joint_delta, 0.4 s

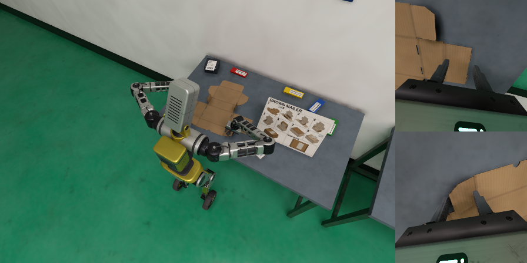R joints 87 54 -112 116 -94 57 -126, 364 -164 22, -3 26 -97, -11 96 26, 56. L joints 84 65 -97 113 -92 74 -134, 394 259 71, 0 -13 -99, 1 99 -13, 56. Torso joints 446. Base. Camera -351 -491 1459, 37 33 -87, 54 -84 -9

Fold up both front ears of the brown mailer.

R491448505527448497643500 L483512488565479465548500 B500500500
